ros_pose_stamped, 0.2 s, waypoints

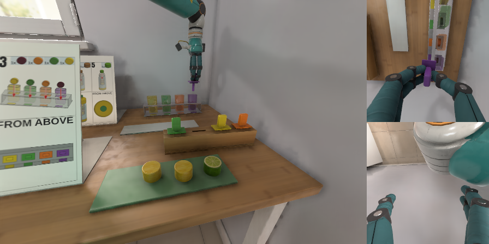R 132 -310 430, 21 -9 -97, 44 90 1, 126, tips 0 -75 146, 12 74 147, -12 74 147. L 565 507 178, -1 -1 -100, 47 88 -2, 7, tips 0 12 145, 12 -12 146, -12 -13 146. Base. Head 52 24. Camera 158 72 217, 57 72 -41, 78 -62 0
right_pose: {position: {x: 0.1320, y: -0.3098, z: 0.4305}, orientation: {x: 0.225, y: 0.968, z: -0.022, w: 0.111}}
right_gripper: {position: 0.1261}
right_thumb: {thumb_x: 0.0000, thumb_y: -0.0749, thumb_z: 0.1456}
right_index: {index_x: 0.0115, index_y: 0.0737, index_z: 0.1467}
right_middle: {middle_x: -0.0115, middle_y: 0.0737, middle_z: 0.1467}
left_pose: {position: {x: 0.5648, y: 0.5071, z: 0.1779}, orientation: {x: -0.241, y: -0.970, z: 0.009, w: 0.004}}
left_gripper: {position: 0.0071}
left_thumb: {thumb_x: 0.0000, thumb_y: 0.0121, thumb_z: 0.1448}
left_index: {index_x: 0.0115, index_y: -0.0116, index_z: 0.1460}
left_middle: {middle_x: -0.0115, middle_y: -0.0126, middle_z: 0.1463}
base: {forward: 0.0000, left: 0.0000, turn_left: 0.000}
head: {pan: 0.900, tilt: 0.418}

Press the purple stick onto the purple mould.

right_pose: {position: {x: 0.1318, y: -0.3097, z: 0.4305}, orientation: {x: 0.225, y: 0.968, z: -0.022, w: 0.111}}
right_index: {index_x: 0.0115, index_y: 0.0736, index_z: 0.1468}
right_middle: {middle_x: -0.0115, middle_y: 0.0736, middle_z: 0.1468}
left_pose: {position: {x: 0.5835, y: 0.5313, z: 0.1765}, orientation: {x: -0.241, y: -0.971, z: 0.001, w: 0.001}}
left_gripper: {position: 0.0000}
left_thumb: {thumb_x: 0.0000, thumb_y: 0.0036, thumb_z: 0.1412}
left_index: {index_x: 0.0115, index_y: -0.0041, index_z: 0.1430}
left_middle: {middle_x: -0.0115, middle_y: -0.0051, middle_z: 0.1433}
base: {forward: 0.0001, left: 0.0000, turn_left: 0.000}
